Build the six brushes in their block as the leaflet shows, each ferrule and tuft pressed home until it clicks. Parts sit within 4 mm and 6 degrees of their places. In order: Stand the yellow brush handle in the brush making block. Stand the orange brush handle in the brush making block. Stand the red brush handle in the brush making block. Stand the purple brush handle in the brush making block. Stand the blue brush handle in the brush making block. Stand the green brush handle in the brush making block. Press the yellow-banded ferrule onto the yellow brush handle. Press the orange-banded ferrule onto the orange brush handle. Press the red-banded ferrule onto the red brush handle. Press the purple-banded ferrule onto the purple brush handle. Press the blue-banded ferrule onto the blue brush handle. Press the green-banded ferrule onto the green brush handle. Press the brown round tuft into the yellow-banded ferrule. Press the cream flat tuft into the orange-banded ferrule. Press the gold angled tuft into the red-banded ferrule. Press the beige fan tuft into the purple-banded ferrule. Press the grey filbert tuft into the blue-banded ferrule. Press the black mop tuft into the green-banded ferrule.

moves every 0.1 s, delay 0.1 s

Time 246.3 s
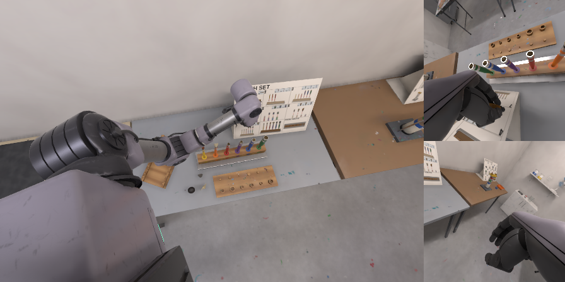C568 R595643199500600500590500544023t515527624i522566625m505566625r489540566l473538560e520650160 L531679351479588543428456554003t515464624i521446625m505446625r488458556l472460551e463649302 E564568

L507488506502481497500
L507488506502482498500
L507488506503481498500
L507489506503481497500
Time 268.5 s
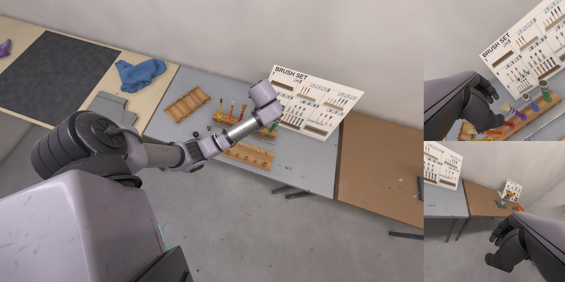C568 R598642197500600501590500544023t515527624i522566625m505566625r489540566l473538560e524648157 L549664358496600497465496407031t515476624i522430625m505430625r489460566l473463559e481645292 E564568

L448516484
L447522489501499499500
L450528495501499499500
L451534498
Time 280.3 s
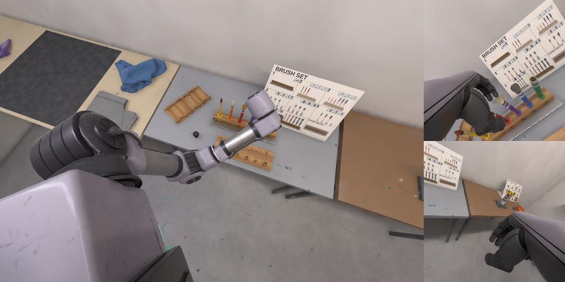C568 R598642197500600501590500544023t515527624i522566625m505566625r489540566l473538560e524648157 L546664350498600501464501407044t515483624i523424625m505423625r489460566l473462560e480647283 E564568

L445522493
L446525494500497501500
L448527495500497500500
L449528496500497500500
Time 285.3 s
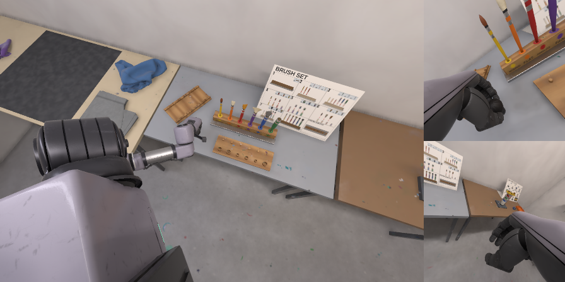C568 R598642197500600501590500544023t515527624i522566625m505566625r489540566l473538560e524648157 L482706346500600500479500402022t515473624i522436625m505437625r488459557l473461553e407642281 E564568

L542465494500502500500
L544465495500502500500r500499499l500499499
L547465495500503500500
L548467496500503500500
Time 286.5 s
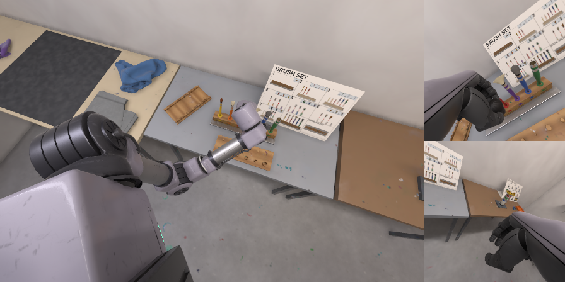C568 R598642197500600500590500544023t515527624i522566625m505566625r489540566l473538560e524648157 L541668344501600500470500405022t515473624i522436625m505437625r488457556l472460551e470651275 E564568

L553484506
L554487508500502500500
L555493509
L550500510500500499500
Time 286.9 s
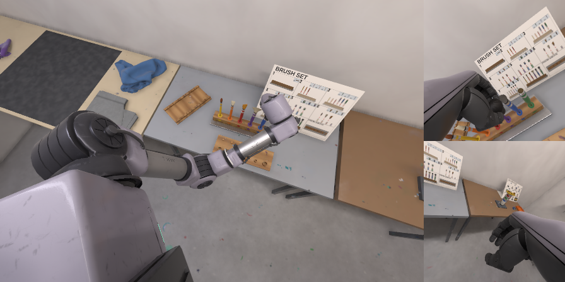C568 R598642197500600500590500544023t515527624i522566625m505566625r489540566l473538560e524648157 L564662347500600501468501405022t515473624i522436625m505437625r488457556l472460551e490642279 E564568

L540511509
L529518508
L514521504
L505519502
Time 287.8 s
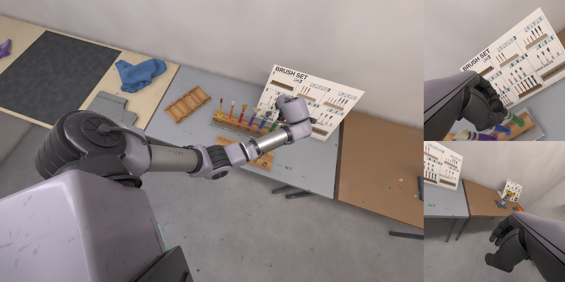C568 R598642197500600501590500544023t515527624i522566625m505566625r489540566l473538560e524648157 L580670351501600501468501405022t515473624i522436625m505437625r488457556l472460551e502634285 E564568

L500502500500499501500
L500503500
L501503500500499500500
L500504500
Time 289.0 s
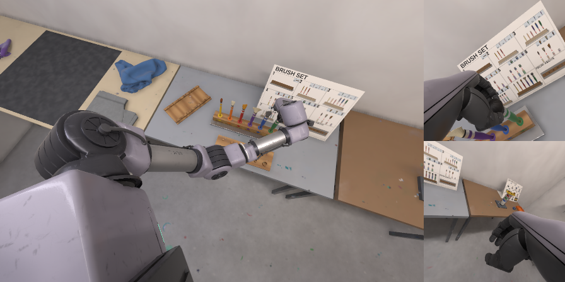C568 R598642197500600501590500544023t515527624i522566625m505566625r489540566l473538560e524648157 L580675351501600501469501405022t515473624i522436625m505437625r488457556l472460551e502634285 E564568

hold
L499500499
hold
L500501500
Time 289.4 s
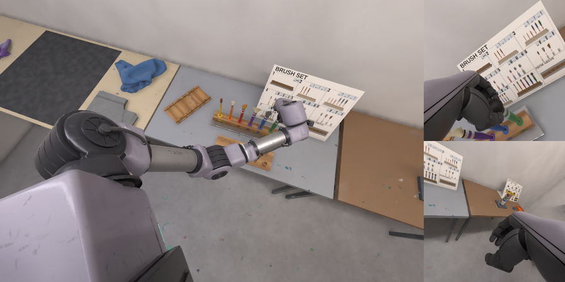C568 R598642197500600501590500544023t515527624i522566625m505566625r489540566l473538560e524648157 L580675350501600501469501405022t515473624i522436625m505437625r488457556l472460551e502634285 E564568

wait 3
Lt501488497i500505499m500507497
Lt500498500i500501500m500501500
Lt500501500i500499500m500499500
hold
Lt500501500i500499500m500499500
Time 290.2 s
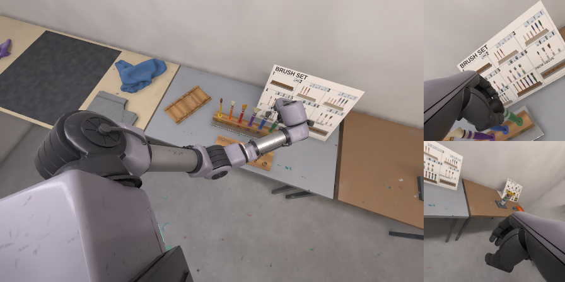C568 R598642197500600501590500544023t515527624i522566625m505566625r489540566l473538560e524648157 L580675351501600501469501405025t515475624i522435625m505435625r488457556l472460551e502634285 E564568

Li500499500m500499500
Lt500504500i500496500m500496500
Lt500507500i501492500m500491500r500502504l500501503
Lt500507500i501491500m500490500r500503506l500501504
Lr500503507l500501504
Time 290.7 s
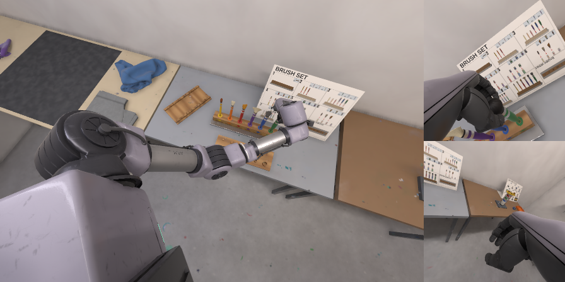C568 R598642197500600501590500544023t515527624i522566625m505566625r489540566l473538560e524648157 L580675351501600501469501405033t515478625i522431625m505431625r488458556l472460552e502634285 E564568

Lr500501506l500501505
Lr500500504
L500496500i500499500r500499503l500501503
L500489500l500501502
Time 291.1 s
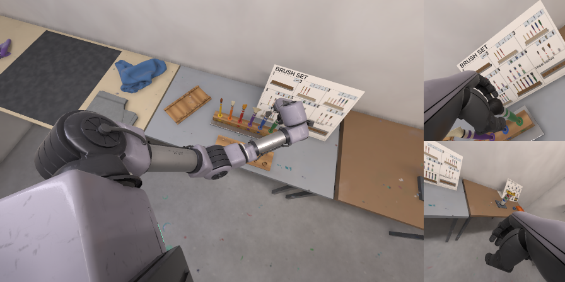C568 R598642197500600501590500544023t515527624i522566625m505566625r489540566l473538560e524648157 L580675351501600501469501405044t515483624i523424625m505424625r489460564l473462558e502634285 E564568

L500480500r500500501
L500471498
L498464494
L495463485
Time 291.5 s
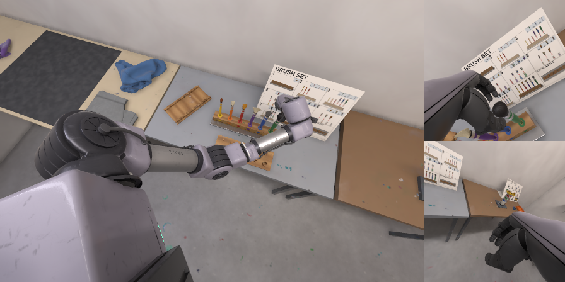C568 R598642197500600501590500544023t515527624i522566625m505566625r489540566l473538560e524648157 L580667350501600501469501405044t515483624i523424625m505424625r489460566l473463560e503633285 E564568

L492467478
L491475474
L492484476
L493493480
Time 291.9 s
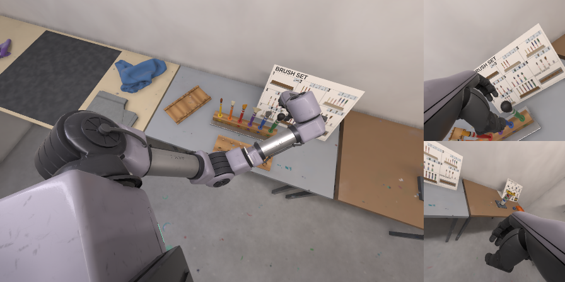C568 R598642197500600500590500544023t515527624i522566625m505566625r489540566l473538560e524648157 L577653342501600501469501405044t515483624i523424625m505424625r489460566l473463560e504633278 E564568

L495499488
L498500494
hold
hold
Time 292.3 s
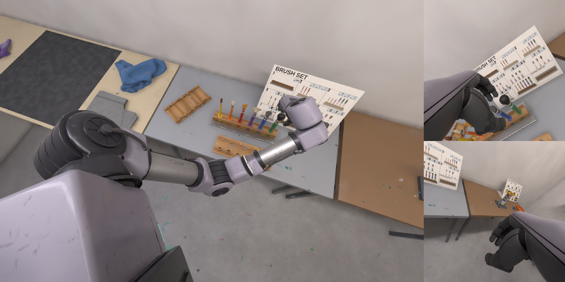C568 R598642197500600500590500544023t515527624i522566625m505566625r489540566l473538560e524648157 L575652337501600501469501405044t515483624i523424625m505424625r489460566l473463560e503634273 E564568

hold
hold
hold
hold
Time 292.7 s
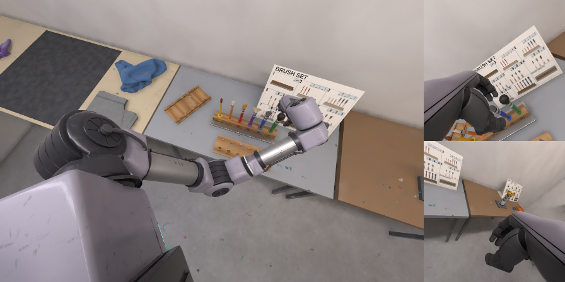C568 R598642197500600501590500544023t515527624i522566625m505566625r489540566l473538560e524648157 L575652336501600501469501405044t515483624i523424625m505424625r489460566l473463560e503634273 E564568

hold
hold
hold
hold
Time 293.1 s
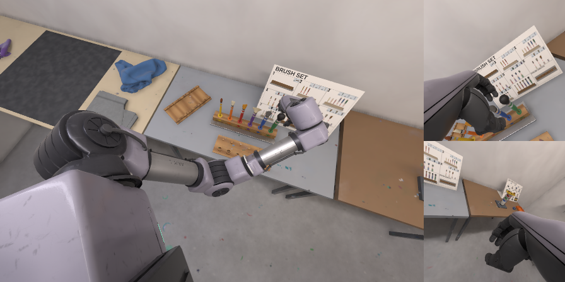C568 R598642197500600501590500544023t515527624i522566625m505566625r489540566l473538560e524648157 L575652336501600501469501405044t515483624i523424625m505424625r489460566l473463560e503634273 E564568

done
